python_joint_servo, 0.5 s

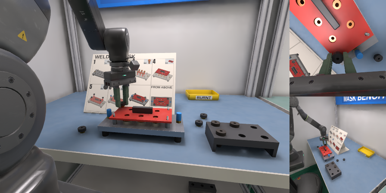R joints -12 34 101 0 45 130, 481 26 86, 0 0 -100, -89 46 0, 25. Torso joints 477. Base. Camera -9 -212 265, 92 28 -28, 28 -96 -2
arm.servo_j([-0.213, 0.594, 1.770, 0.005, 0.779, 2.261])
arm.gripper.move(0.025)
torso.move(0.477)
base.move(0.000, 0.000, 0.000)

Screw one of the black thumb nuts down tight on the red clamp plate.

arm.servo_j([-0.212, 0.595, 1.770, 0.005, 0.777, 2.725])
arm.gripper.move(0.040)
